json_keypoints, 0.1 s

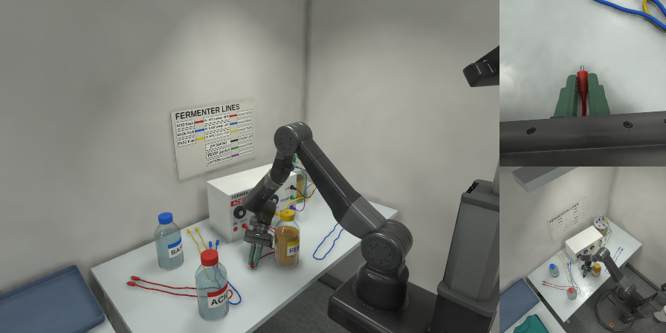R 499 137 782, -28 61 -74, 91 42 0, 12. Base. Camera -233 806 1537, 70 -63 -33, -68 -73 -3
{"arm": {"points": [533.4, 63.8, 870.6, 485.0, 130.0, 781.6, 514.0, 143.4, 781.5]}, "base": [0.0, 0.0, 0.000]}

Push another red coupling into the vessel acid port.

{"arm": {"points": [535.5, 68.4, 889.7, 492.3, 137.0, 800.7, 510.8, 145.5, 800.6]}, "base": [-0.1, 0.0, 0.000]}
